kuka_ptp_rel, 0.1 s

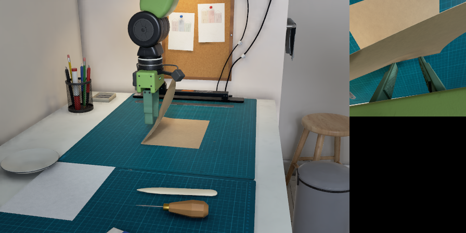R joints 3 51 105 0 23 -4, 851 -37 41, 0 0 -100, -3 100 0, 52. Torso joints 659. Base. Camera 572 921 387, 21 -92 -32, -98 -22 -1

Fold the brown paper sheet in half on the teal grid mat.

PTP_REL {A1 0.50, A2 0.35, A3 0.20, A4 -0.12, A5 -0.58, A6 0.12}
GRIP(28.1)
